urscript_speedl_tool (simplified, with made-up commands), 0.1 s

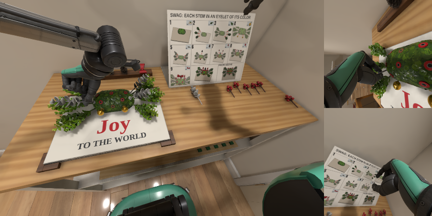R 223 34 379, 5 87 50, 11 -50 86, 10, tips 15 29 124, 15 65 125, 6 44 74, -10 40 66, -21 39 59. L -238 285 242, -34 84 -43, 77 -2 -64, 0, tips 15 -37 124, 17 -52 126, 6 -43 68, -10 -41 60, -22 -41 55. Base. Head -14 36. Camera 1157, 5 79 62, 100 -7 0

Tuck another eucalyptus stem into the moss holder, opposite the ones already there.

right: speedl(in_tool([0.000, 0.000, 0.000, 0.00, 0.00, 0.00]), a=5)
right: rq_move(227)
right: set_thumb([0.000, 0.000, 0.000])
right: set_index([0.000, 0.000, 0.000])
right: set_middle([0.000, 0.000, 0.000])
right: set_ring([0.000, 0.000, 0.000])
right: set_little([0.000, 0.000, 0.000])
left: speedl(in_tool([0.021, 0.001, 0.001, 0.00, 0.00, 0.00]), a=5)
left: rq_move(255)
left: set_thumb([0.005, -0.016, -0.009])
left: set_index([0.000, 0.000, 0.000])
left: set_middle([0.000, 0.000, 0.000])
left: set_ring([0.000, 0.000, 0.000])
left: set_little([0.000, 0.000, 0.000])
set_base([0.000, 0.000, 0.00])
set_head([0.00, 0.00])
